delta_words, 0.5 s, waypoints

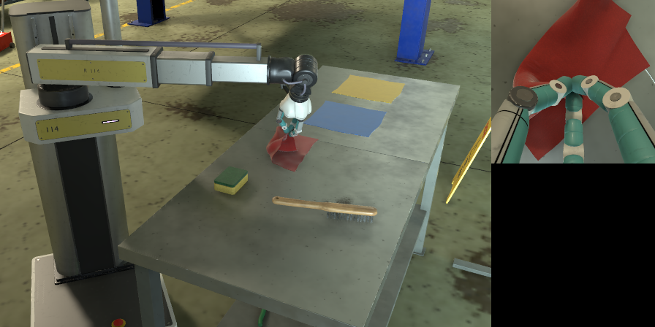R 138 720 1524, -11 91 39, 99 14 -4, 0, tips 0 -8 148, 6 1 148, -8 6 149. Camera 792, 0 48 88, 100 0 0

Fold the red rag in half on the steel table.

R right 47 near 43 tipaway 0 close 1t500508496i489496494m513492493
